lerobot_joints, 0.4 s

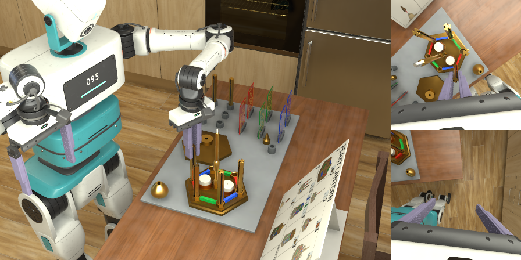R joints 119 71 -75 128 126 -115 66, 274 -291 1167, 0 0 -100, 0 -100 0, 128. L joints 94 32 -84 108 -84 97 58, 415 107 1024, 0 0 -100, -30 -95 0, 15. Torso joints 400. Base. Camera 1096 -835 1997, -46 65 -61, 82 57 -1
{"right_j1.pos": 118.8, "right_j2.pos": 70.9, "right_j3.pos": -75.3, "right_j4.pos": 127.6, "right_j5.pos": 125.8, "right_j6.pos": -115.4, "right_j7.pos": 66.3, "right_grip.pos": 100, "left_j1.pos": 94.1, "left_j2.pos": 32.3, "left_j3.pos": -84.1, "left_j4.pos": 107.5, "left_j5.pos": -84.3, "left_j6.pos": 96.8, "left_j7.pos": 58.2, "left_grip.pos": 12, "t1.pos": 400.2, "forward.pos": 0.0, "left.pos": 0.0, "turn_left.pos": 0.0}

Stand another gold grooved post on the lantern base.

{"right_j1.pos": 118.8, "right_j2.pos": 70.9, "right_j3.pos": -75.3, "right_j4.pos": 127.6, "right_j5.pos": 125.9, "right_j6.pos": -115.4, "right_j7.pos": 66.3, "right_grip.pos": 100, "left_j1.pos": 93.5, "left_j2.pos": 32.6, "left_j3.pos": -84.4, "left_j4.pos": 107.9, "left_j5.pos": -84.9, "left_j6.pos": 96.3, "left_j7.pos": 58.3, "left_grip.pos": 0, "t1.pos": 400.2, "forward.pos": 0.2, "left.pos": 0.0, "turn_left.pos": 0.0}
